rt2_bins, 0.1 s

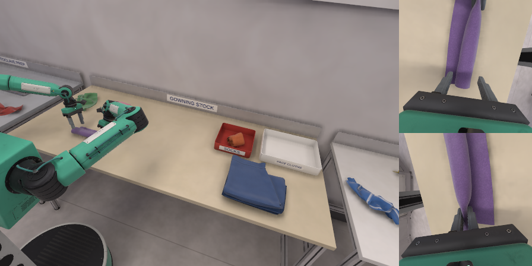R 570 -61 30, -40 21 -89, 91 -3 -41, 11. L 585 126 69, -16 -19 -97, -99 4 16, 62. Base. Camera -236 -860 901, 76 18 -62, 29 -96 7

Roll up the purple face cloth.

0 129 128 128 127 138 128 239 128 128 128 128 117 128 112 128 128 128
